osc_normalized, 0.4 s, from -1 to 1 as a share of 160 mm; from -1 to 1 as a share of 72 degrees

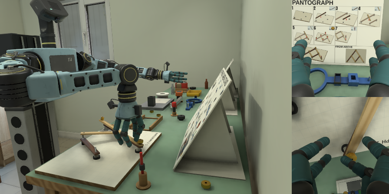R 491 -254 47, 0 -1 -100, 41 91 -1, 56, tips 19 -26 131, 19 46 132, -19 8 125, -19 -26 131. L 641 460 169, 98 -14 -12, -14 -99 0, 112, tips 19 66 131, 19 -66 131, -19 -66 131, -19 66 131. Base. Camera 701 -894 326, -22 95 -20, 98 21 -5

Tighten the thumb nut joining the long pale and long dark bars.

[0.008, -0.089, 0.003, -0.001, 0.004, 0.565, 0.34, 0.000, 0.000, 0.000, 0.000, -0.214, 0.012, 0.000, 0.000, 0.000, 0.000, 0.000, 0.000, 0.009, -0.001, -0.004, 0.000, 0.000, 0.000, -1.00, 0.000, 0.000, 0.000, 0.000, 0.000, 0.000, 0.000, 0.000, 0.000, 0.000, 0.000, 0.000, 0.002, 0.001, 0.000]
